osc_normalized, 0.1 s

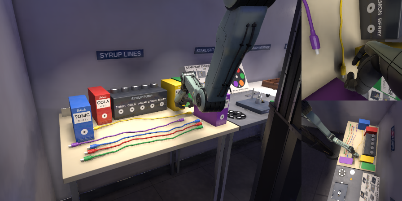R 247 -607 899, -49 -39 -78, 86 -39 -34, 13, tips 22 34 129, 23 79 131, 8 52 89, -14 49 80. Base. Camera 193 595 1364, 24 -91 -33, -97 -25 -1

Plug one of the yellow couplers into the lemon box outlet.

[-0.003, -0.003, -0.005, -0.002, -0.101, -0.123, 0.77, 0.000, 0.000, 0.000, 0.000, 0.000, 0.000, 0.000, 0.000, 0.000, 0.000, 0.000, 0.000, 0.000, 0.000, 0.000]
